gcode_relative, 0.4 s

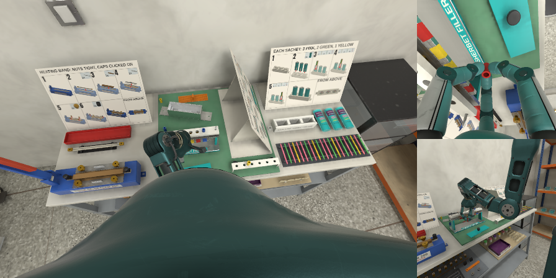R 422 73 105, 12 9 -99, -62 78 0, 9, tips 0 -13 152, 10 6 152, -12 7 152. Base. Head -7 62. Camera 93 -8 823, 47 -6 -88, -12 -99 0

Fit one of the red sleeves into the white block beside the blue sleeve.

G91 G1 X47.9 Y-53.4 Z56.6 A-1.3 B1.8 C7.7 S0.0
M100 (thumb) 0.0 2.5 -1.8
M100 (index) -2.7 -2.1 -1.5
M100 (middle) 3.0 -2.3 -2.6
